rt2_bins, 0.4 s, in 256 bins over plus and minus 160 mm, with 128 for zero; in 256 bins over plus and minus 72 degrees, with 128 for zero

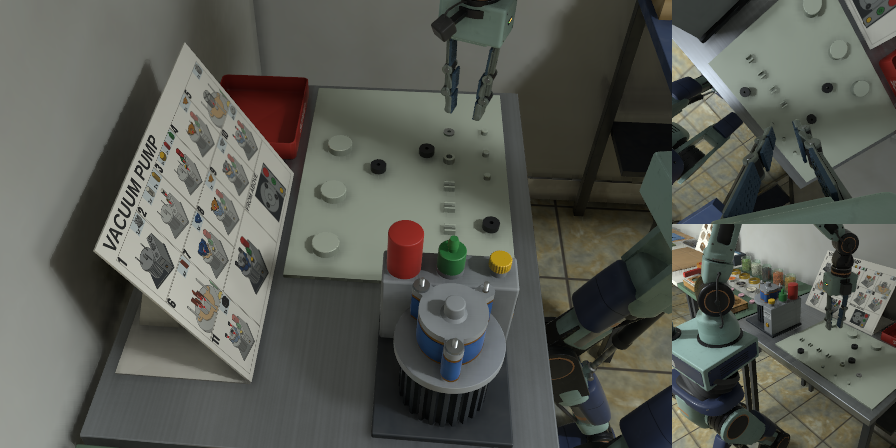R 339 -252 178, 0 1 -100, 85 -53 -1, 33. Base. Camera 602 641 873, -4 -68 -73, -100 9 -2

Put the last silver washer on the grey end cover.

0 122 71 104 128 128 128 200 128 128 128
